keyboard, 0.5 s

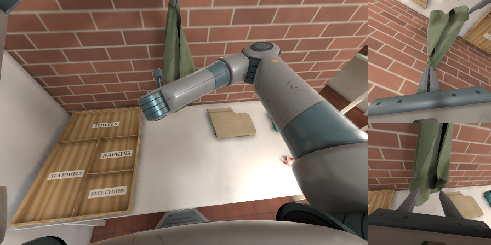R -48 392 482, 13 53 84, 99 -1 -15, 66. L -34 86 604, -8 71 70, -77 40 -49, 3. Base. Head -7 51. Camera 1572, 0 78 63, 100 0 0

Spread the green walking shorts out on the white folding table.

-
